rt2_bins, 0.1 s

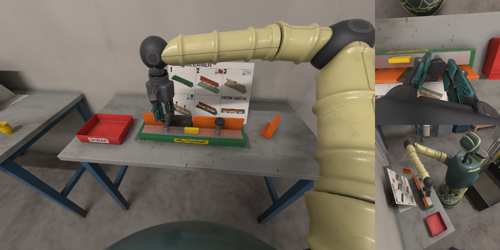R 577 39 943, 1 0 -100, 51 86 0, 38. Camera 134 -9 1286, 74 -7 -67, -10 -99 0

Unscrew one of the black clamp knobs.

0 128 128 128 128 128 164 255
